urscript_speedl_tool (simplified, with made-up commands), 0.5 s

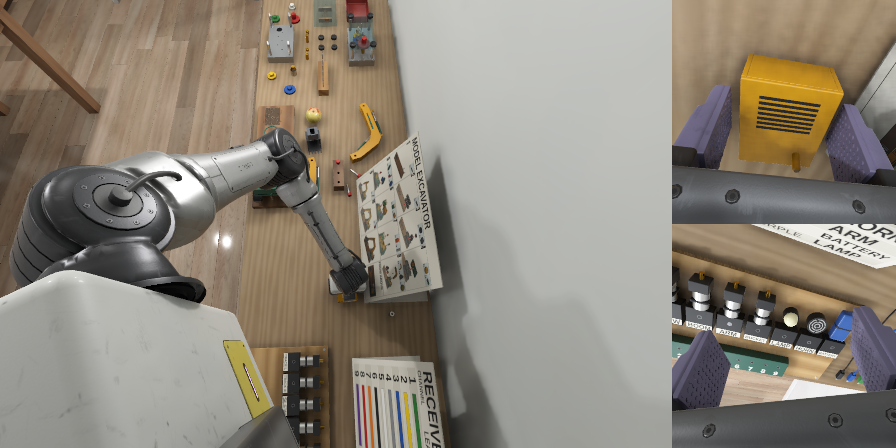R 30 727 -314, -1 100 -2, 50 -1 -86, 94. L 31 908 150, -1 100 1, 100 1 10, 74. Base. Head 61 69. Camera 937, 0 93 36, 100 0 0

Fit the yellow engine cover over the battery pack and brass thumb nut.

right: speedl(in_tool([0.000, 0.000, 0.000, 0.00, 0.00, 0.00]), a=5)
right: rq_move(0)
left: speedl(in_tool([-0.004, 0.000, 0.011, -0.02, 0.00, -0.02]), a=5)
left: rq_move(131)
set_base([0.000, 0.000, 0.000])
set_head([0.00, 0.00])
